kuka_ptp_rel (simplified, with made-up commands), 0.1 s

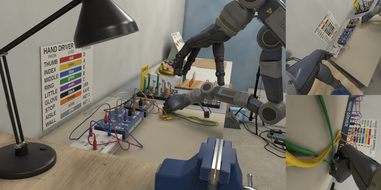R joints 28 -8 23 96 47 -41 -119, 396 -497 3, 36 -72 -60, 89 45 0, 1, tips 16 35 106, 18 57 108, 6 44 70, -10 40 62, -21 39 56. L joints 47 78 -49 99 86 -93 -9, 480 168 338, 5 2 -100, -59 81 -2, 96, tips 15 12 123, 21 -106 124, 4 -106 125, -13 -107 122, -28 -104 102. Torso joints 599. Base. Camera 745 901 500, -15 -95 -28, -99 14 6

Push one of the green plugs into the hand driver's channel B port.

R: GRIP(0.0)
R: SET_middle({middle_x 0.0, middle_y 0.0, middle_z -1.7})
R: SET_ring({ring_x 0.1, ring_y -0.1, ring_z -1.3})
